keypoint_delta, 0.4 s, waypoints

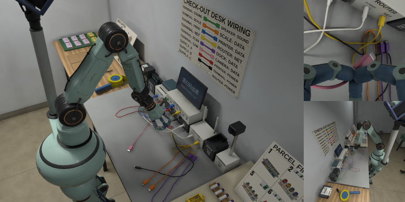R 78 987 981, 54 83 -12, 22 -28 -93, 1, tips 0 -8 133, 6 4 130, -8 6 133. Base. Camera 1112, 0 63 77, 100 0 0

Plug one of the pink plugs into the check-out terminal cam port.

R517499504505494543513496556t500504497i497498498m507495495 B500500500
